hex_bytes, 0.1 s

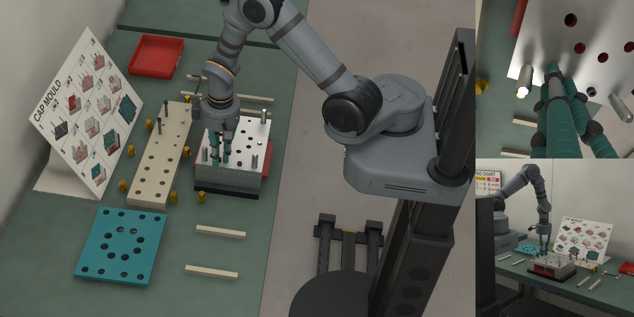R -3 1203 1237, 0 100 1, 56 -1 83, 19. Base. Camera 1304, 3 70 72, 100 -4 0

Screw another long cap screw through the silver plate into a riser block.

8008008007E97F5567D94800800800
